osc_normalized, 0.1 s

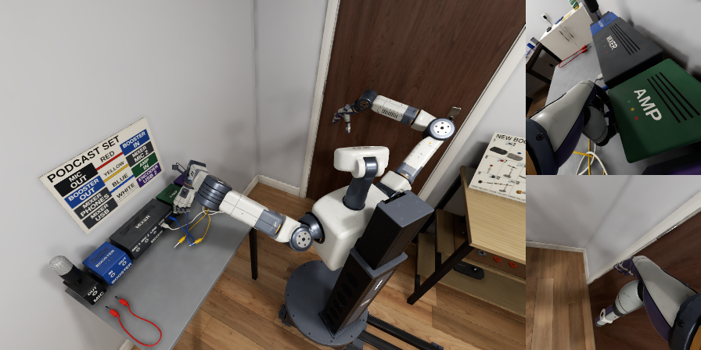R 516 -341 233, 0 0 -100, 100 0 0, 96, tips 15 -12 123, 21 106 124, 4 106 125, -13 107 122, -28 104 102. L 501 568 34, 12 9 -99, 63 -78 0, 0, tips 15 -36 105, 19 -55 107, 7 -45 62, -11 -43 56, -22 -41 51. Base. Camera -332 564 939, 66 -33 -68, -45 -89 0

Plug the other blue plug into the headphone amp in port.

[0.000, 0.000, 0.000, 0.000, 0.000, 0.000, -1.00, 0.000, 0.000, 0.000, 0.000, 0.000, 0.000, 0.000, 0.000, 0.000, 0.000, 0.000, 0.000, 0.000, 0.000, 0.000, -0.005, -0.006, -0.001, 0.000, 0.000, 0.000, 1.00, 0.000, 0.000, 0.000, 0.000, 0.000, 0.000, 0.000, 0.000, 0.000, 0.000, 0.000, 0.000, 0.000, 0.000, 0.000, 0.000, 0.000, 0.000]
